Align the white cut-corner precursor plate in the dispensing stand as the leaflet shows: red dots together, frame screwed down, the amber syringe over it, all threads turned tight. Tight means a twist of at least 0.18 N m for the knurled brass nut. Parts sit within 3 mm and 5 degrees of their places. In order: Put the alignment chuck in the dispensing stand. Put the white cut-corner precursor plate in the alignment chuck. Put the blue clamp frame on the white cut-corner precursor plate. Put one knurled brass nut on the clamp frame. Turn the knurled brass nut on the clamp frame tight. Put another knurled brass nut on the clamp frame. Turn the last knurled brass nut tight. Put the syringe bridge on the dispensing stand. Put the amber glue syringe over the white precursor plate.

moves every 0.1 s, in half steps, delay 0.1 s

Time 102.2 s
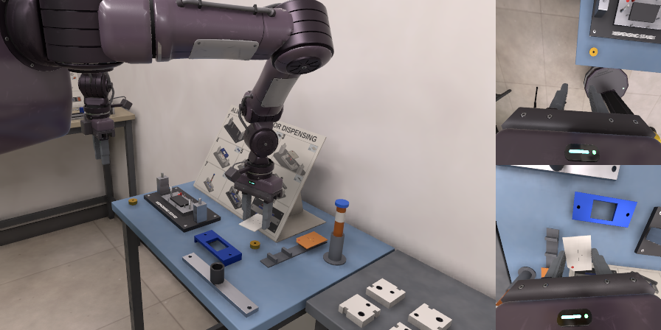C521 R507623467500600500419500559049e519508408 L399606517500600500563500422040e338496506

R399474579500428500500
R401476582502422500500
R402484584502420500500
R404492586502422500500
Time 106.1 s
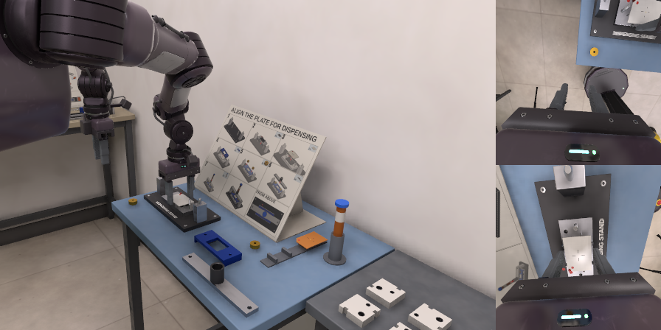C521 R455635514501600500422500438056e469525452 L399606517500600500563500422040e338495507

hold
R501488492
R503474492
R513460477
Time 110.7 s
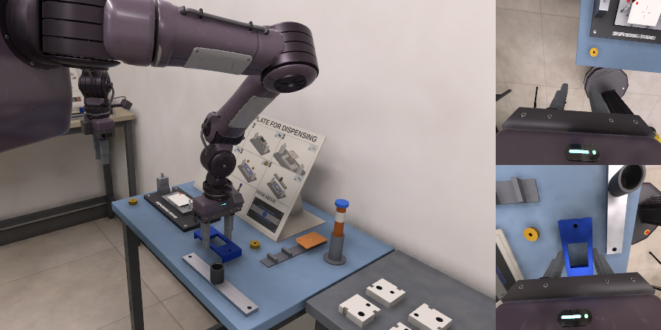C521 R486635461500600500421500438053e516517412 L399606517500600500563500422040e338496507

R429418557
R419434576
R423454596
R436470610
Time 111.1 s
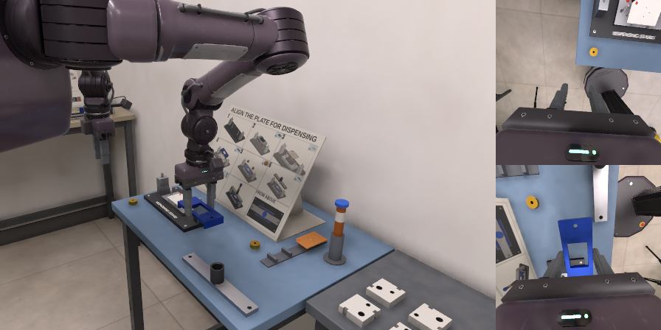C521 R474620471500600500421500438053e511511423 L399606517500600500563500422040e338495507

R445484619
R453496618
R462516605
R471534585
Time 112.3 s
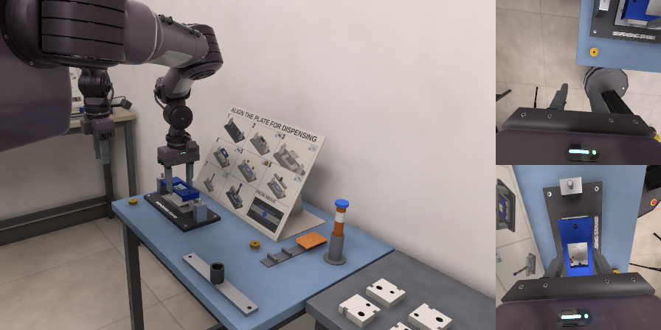C521 R455625514500600499421500438053e475521451 L399606517500600500563500422040e338495506

R500502496
R502506496
R503508494500498498500
R503508494
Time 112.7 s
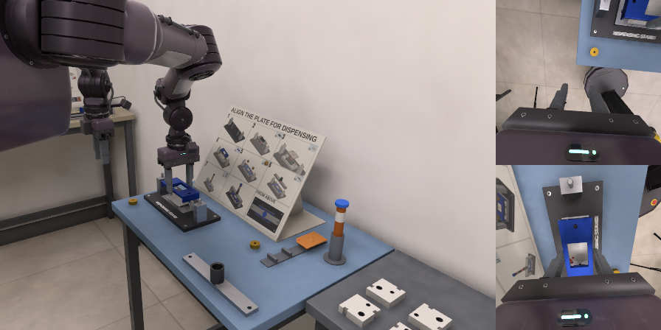C521 R455626514500600499421500438053e474521451 L399606518500600500563500422040e338495506

R501508494502500500500
R501510494
R502514496
R500516496
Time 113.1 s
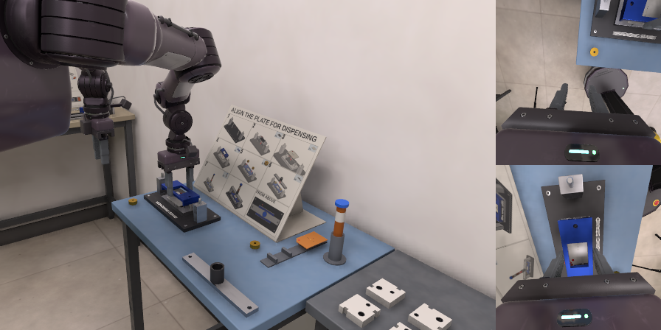C521 R455628514501600500422500438053e474522451 L399606518500600500563500422040e338495506

R500516496
R500518496
R500512496
R502504496
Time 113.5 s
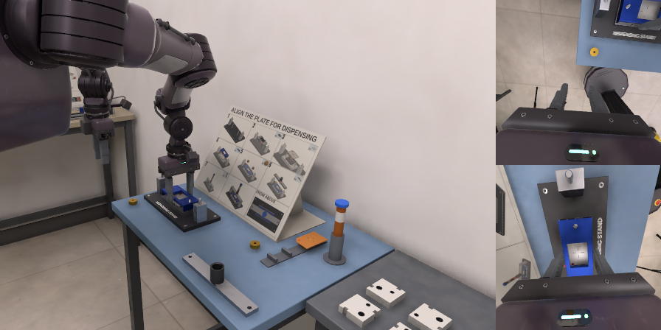C521 R455632514500600500422500438053e471525451 L399606518500600500563500422040e338495506

hold
hold
R501502494500500500511
hold
hold
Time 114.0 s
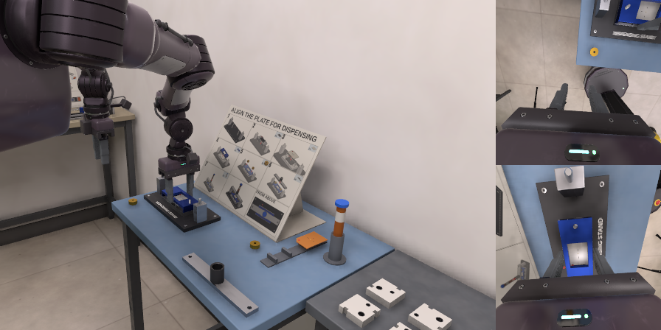C521 R455633514500600500422500438053e471526451 L399606517500600500563500422040e338495507

hold
hold
hold
R502490496
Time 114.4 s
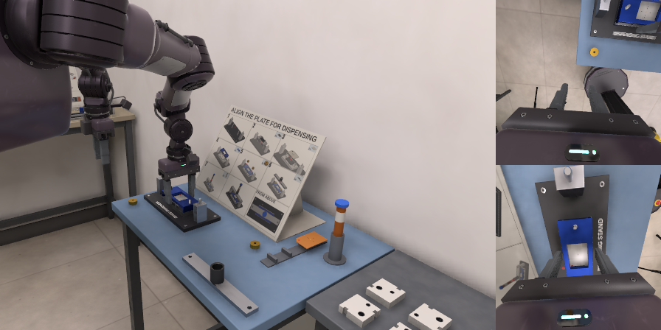C521 R455634514500600499422500438064e471526451 L399606518500600500563500422040e338495506

R502478496
R512468483500498500500
R528462461500496500500
R549460439500494500476
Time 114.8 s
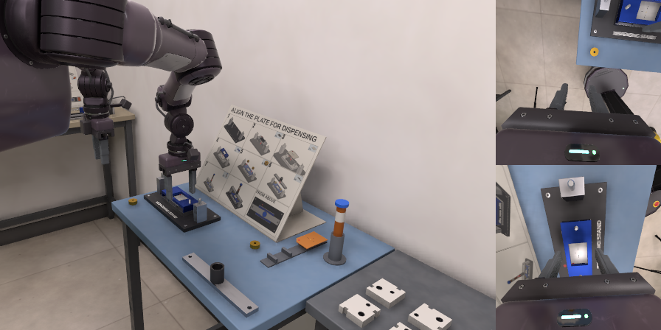C521 R457629512501600500422500437064e474523451 L399606518500600500563500422040e338495506

R565460423500492500500
R576466412500490500500e595460440
R582478412500490502500e583466437
R588492417500490502500
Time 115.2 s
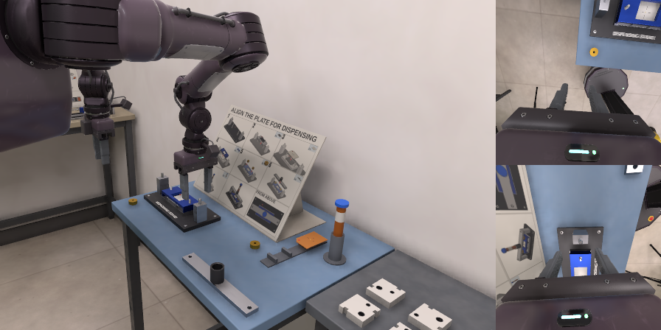C521 R472621496501600501427501432056e496514439 L399606517500600500563500422040e338495507

R591506423500490500500
R594520428498492500500
R594530430498494500500
R588534431500494500500
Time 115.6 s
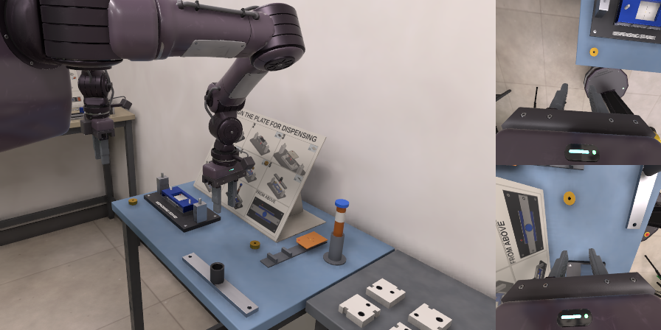C521 R492623479500600500431500427040e511511423 L399606517500600500563500422040e338495506

R582536435500494500500
R566532447500496500500
R544520465500498500500
R522510480
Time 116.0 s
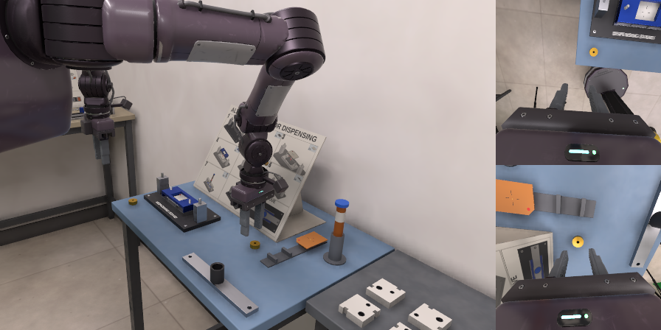C521 R508631467500600500434500425040e517512411 L400606517500600500563500422040e338495507

hold
hold
R498498500
hold
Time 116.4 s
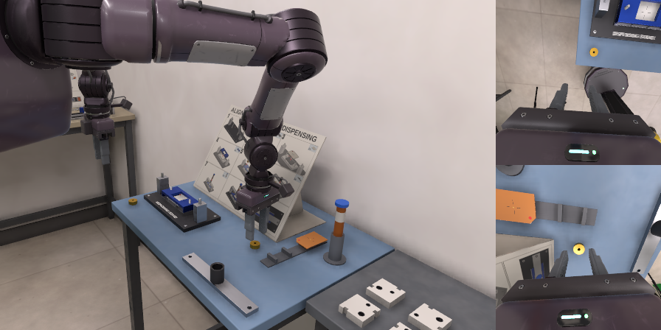C521 R510632465500600500434500425040e518513409 L399606517500600500563500422040e338495507

R498506498
R496524498
R494534499
R496534500
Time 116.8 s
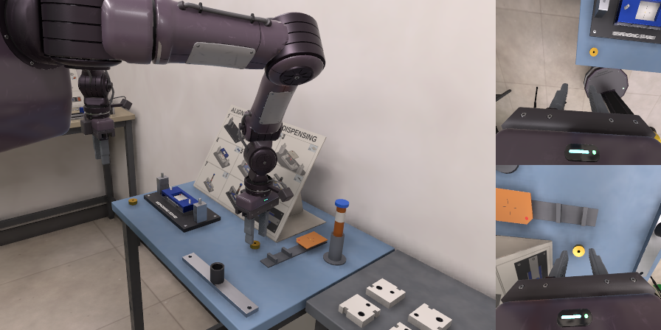C521 R510636465500600500434500425040e517514410 L399606517500600500563500422040e338495507

R498526500
R498512498
hold
hold
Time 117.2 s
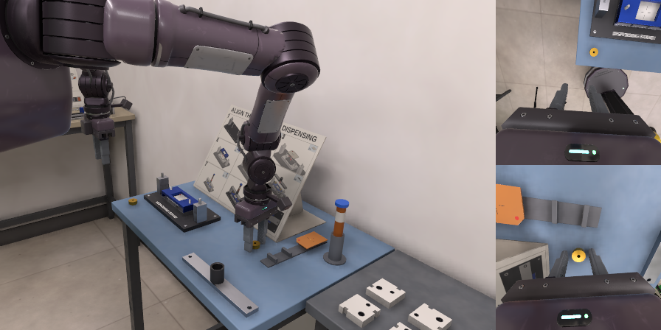C521 R510640465500600500434500425040e516518412 L399606517500600500563500422040e338495507

R498498498500500500460
hold
hold
hold
hold
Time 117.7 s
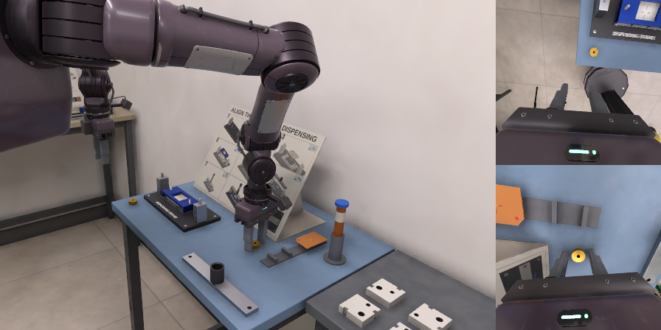C521 R510640465500600500434500425033e516518412 L399606517500600500563500422040e338495507

hold
hold
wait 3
R496498502
hold
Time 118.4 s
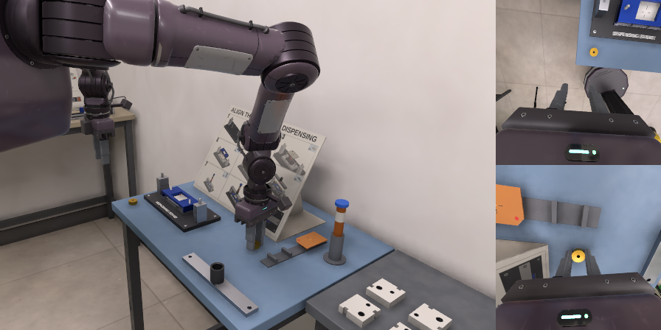C521 R510640465500600500434500425024e516518412 L399606517500600500563500422040e338495507

hold
hold
R490486501500496500500e500506496
R479470508500492500500e500504496
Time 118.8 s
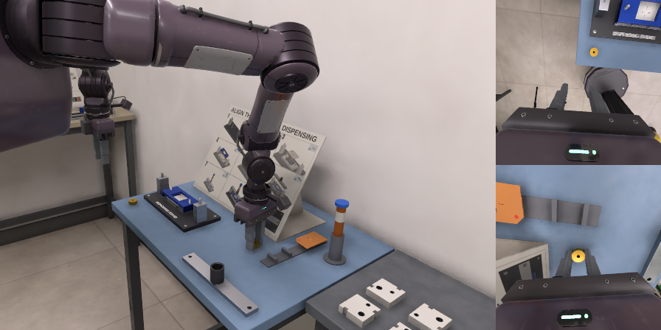C521 R509640466500600500434500425024e516518412 L399606517500600500563500422040e338495507

R453454523500484498500
R427442538500476498500
R416438553500470500500
R414438565500468500500
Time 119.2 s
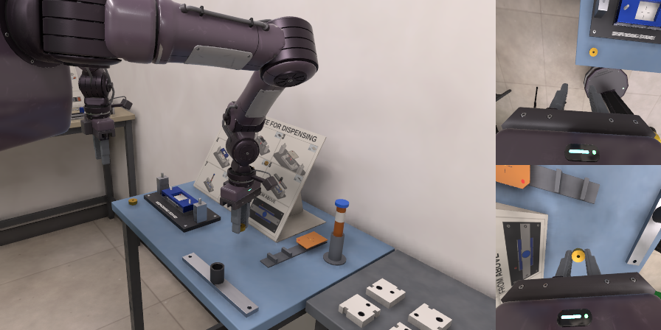C521 R498630472501600500446501416024e515515414 L400606517500600500563500422040e338495507

R417444577500466500500
R424452584500466500500
R428464591500464500500
R428480585500462500500
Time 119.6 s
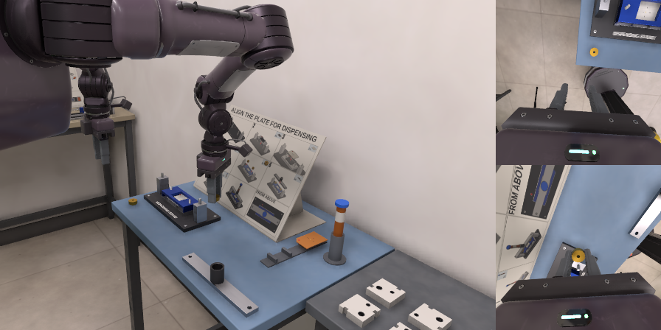C521 R482619488500600500466500406024e507511429 L399606517500600500563500422040e338495507

R431506561500464500500
R438528533502468500500
R454534515502476500500
R469528505502484500500
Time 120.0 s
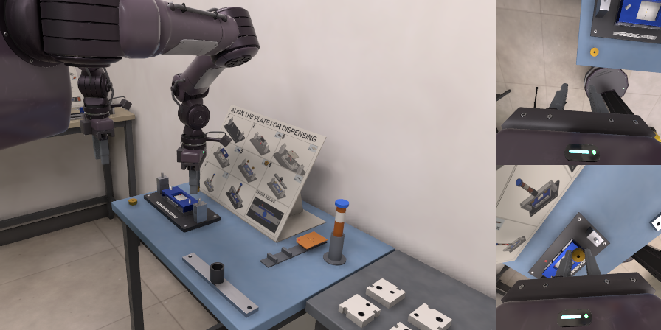C521 R466621503500600500495500400024e492512443 L399606518500600500563500422040e338495507

R486520498
R496512498500498500500
hold
R500502496
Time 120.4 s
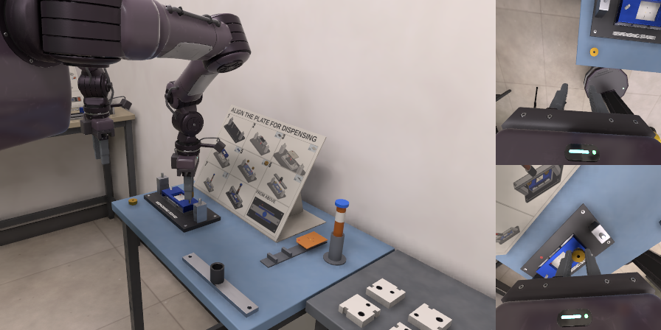C521 R463626503500600500500500400024e488515445 L399606517500600500563500422040e338495507

hold
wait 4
R502498496
hold
hold
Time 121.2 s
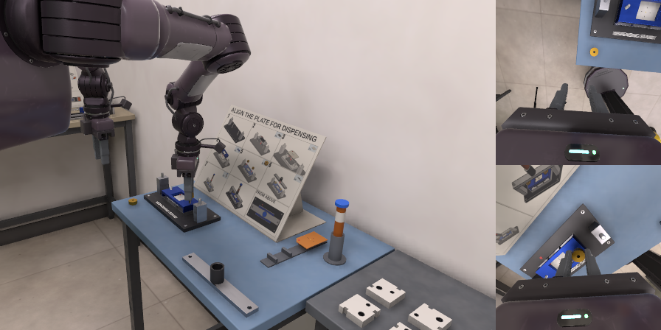C521 R463626503500600500500500400024e488516445 L399606517500600500563500422040e338495507

hold
R500502496
R502508496
R500510498
R500510498
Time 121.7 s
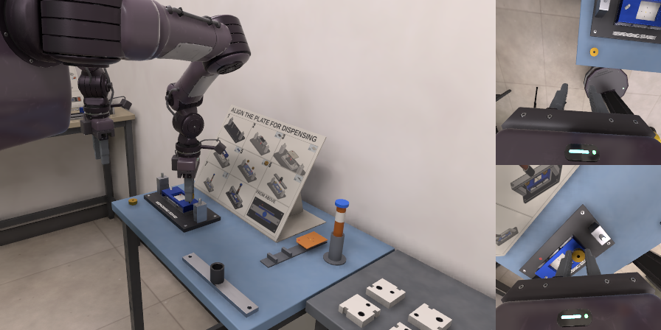C521 R464627503500600500500500400024e488516445 L399606517500600500563500422040e338495507

R500508496
R500504496
hold
hold
R500500496500548500500
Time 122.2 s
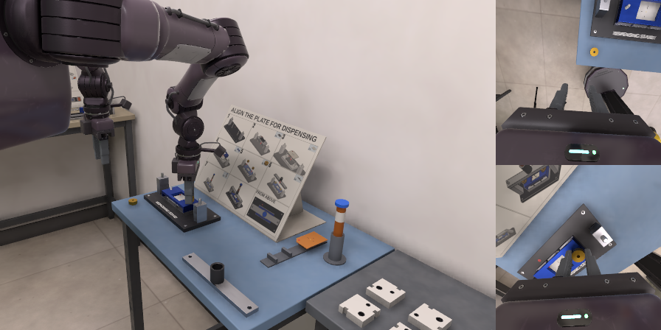C521 R463629503500600500500500400024e487517445 L399606517500600500563500422040e338495507

R500500496502596500500
R500500496502614500500
R500500496500614502500
R500500496500616502500
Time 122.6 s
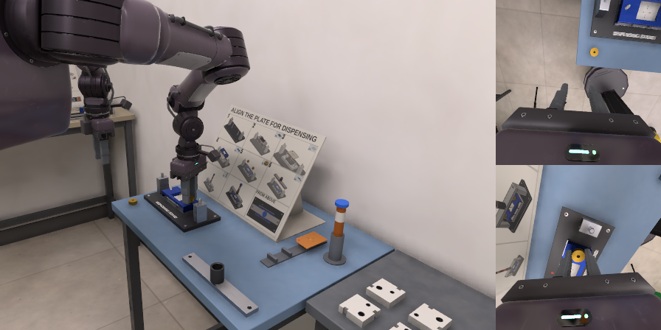C521 R463629503500600500446500416024e489522443 L399606518500600500563500422040e338495507

R500500496500616500500
R500500496500614500500
R500500496502614502500
R500500496502614502500
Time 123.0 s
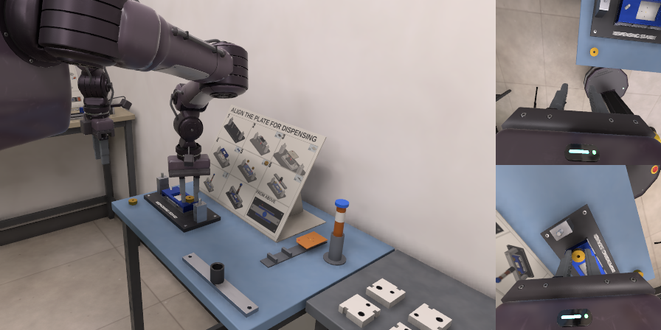C521 R464629503500600500401500487024e489528441 L399606517500600500563500422040e338495507

R500500496500614500500
R500500496500614502500
R500500496500614502500
R500500496500614502500
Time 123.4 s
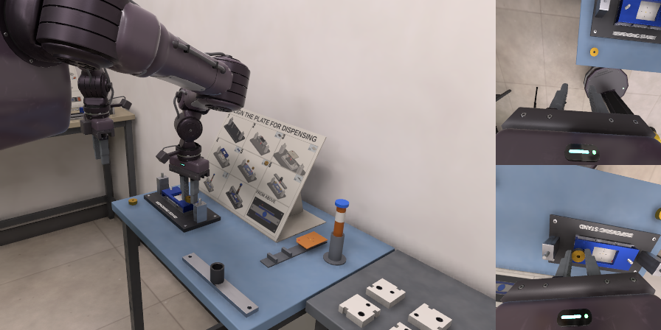C521 R464629503500600500427500568024e489534438 L399606517500600500563500422040e338495507

R500500496500616502500
R500500496500616502500
R500500496500614500500
R500498496500614500500
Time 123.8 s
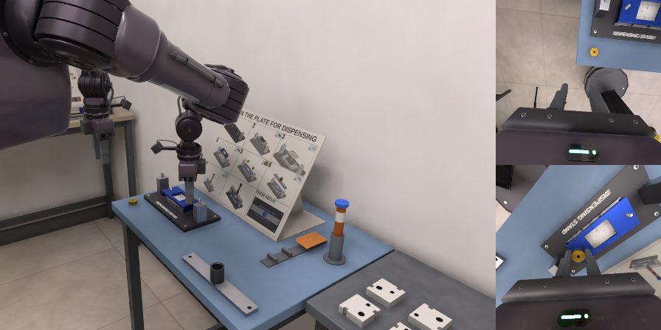C521 R464629503500600500505500600024e488540436 L399606518500600500563500422040e338495507

R500498496500614502500e494514497
R500498496500612502500
R500498496500614500500
R500498496500616500500
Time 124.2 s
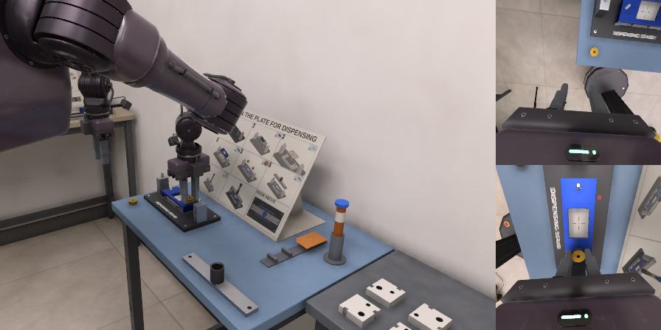C521 R464629503500600500579500561024e487544435 L399606517500600500563500422040e338496506

R500498496502614502500
R502498496502614502500
R502498496500606500510
R502498496500566500509
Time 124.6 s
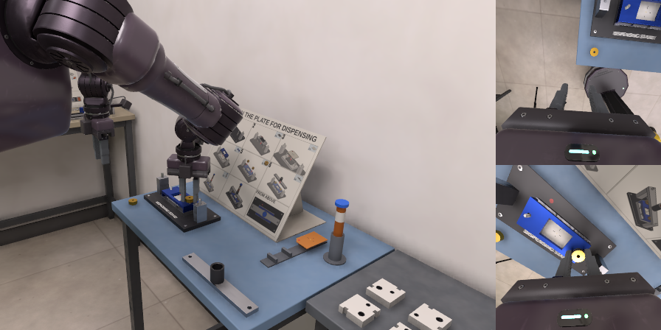C521 R463629503500600500597500478024e485548433 L399606518500600500563500422040e338495506

hold
hold
hold
hold
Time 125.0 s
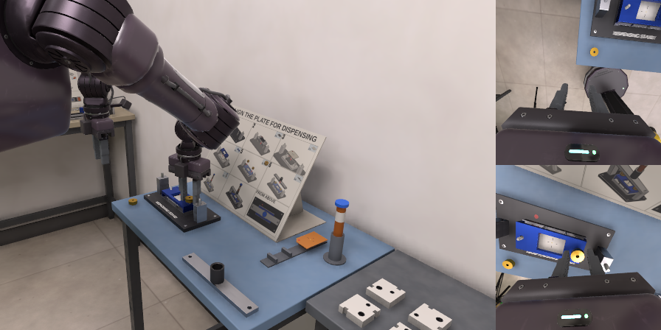C521 R464629503500600500587500450033e484550432 L399606517500600500563500422040e338495507

R498498498500492500500
R498498498500452500500
R498498498500408500500
R500498496500390500500
